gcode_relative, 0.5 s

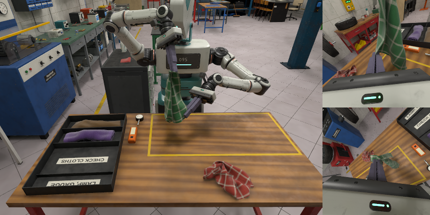R 473 -69 1210, 57 14 -81, -58 -63 -52, 2. L 515 -13 1001, 66 -64 -38, -72 -68 -12, 2. Base. Camera 1299 -106 1535, -85 -2 -53, -1 100 -2

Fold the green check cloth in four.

T1 G91 G1 X9.0 Y-7.7 Z-15.0 A-0.2 B1.7 C-0.2 S2.6
T2 G91 G1 X4.4 Y46.9 Z15.2 A14.1 B1.4 C-3.2 S0.4
